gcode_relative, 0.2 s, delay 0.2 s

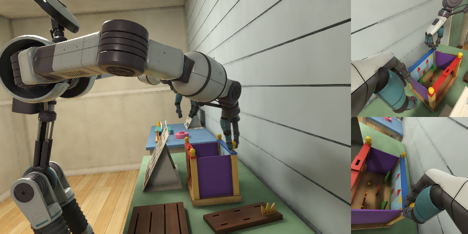R 730 -127 999, 0 -1 -100, 43 90 0, 4, tips 22 44 153, 30 63 153, 6 74 155. L 584 215 1102, -13 -26 -96, -89 45 0, 38, tips 21 -29 153, 30 -87 154, 6 -87 155. Base. Camera 474 -1225 1252, 4 99 -11, 100 -5 -9

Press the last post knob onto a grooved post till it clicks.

T1 G91 G1 X-0.1 Y-0.2 Z-1.2 A0.0 B0.0 C0.0 S0.0
